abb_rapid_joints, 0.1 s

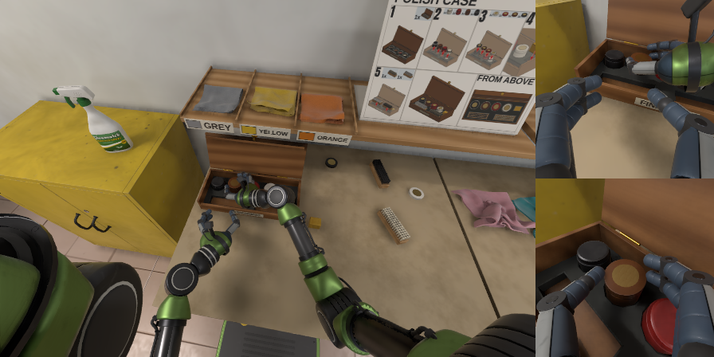R joints -33 10 94 54 -64 39, 559 206 860, 68 61 -39, 71 -69 16, 49, tips 0 -33 146, 12 31 147, -12 34 147. L joints 9 -46 138 65 -41 33, 403 214 890, 92 21 -33, 22 -98 1, 56, tips 0 37 145, 12 -36 147, -12 -36 147. Torso joints 534. Base. Camera 104 11 1531, 59 9 -80, 14 -99 0
T_ROB_R: MoveAbsJ [-32.7,10.4,93.5,54.5,-64.1,38.7], vmax, fine, tool0;
T_ROB_R: g_MoveTo 48.6;
T_ROB_R: Set_thumb [0.0,-33.4,145.8];
T_ROB_R: Set_index [11.5,30.9,146.7];
T_ROB_R: Set_middle [-11.5,33.5,147.2];
T_ROB_L: MoveAbsJ [8.9,-45.7,137.9,65.2,-40.9,33.4], vmax, fine, tool0;
T_ROB_L: g_MoveTo 56.0;
T_ROB_L: Set_thumb [0.0,37.2,145.4];
T_ROB_L: Set_index [11.5,-35.6,146.6];
T_ROB_L: Set_middle [-11.5,-36.3,146.6];
Set_torso [534.0];
Set_base [0.0,0.0,0.0];

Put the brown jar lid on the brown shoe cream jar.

T_ROB_R: MoveAbsJ [-32.6,10.3,93.4,54.6,-64.0,38.5], vmax, fine, tool0;
T_ROB_R: g_MoveTo 46.0;
T_ROB_R: Set_thumb [0.0,-31.3,145.4];
T_ROB_R: Set_index [11.5,31.2,146.7];
T_ROB_R: Set_middle [-11.5,31.2,146.9];
T_ROB_L: g_MoveTo 55.6;
T_ROB_L: Set_thumb [0.0,36.6,145.4];
T_ROB_L: Set_index [11.5,-35.5,146.5];
T_ROB_L: Set_middle [-11.5,-36.8,146.4];
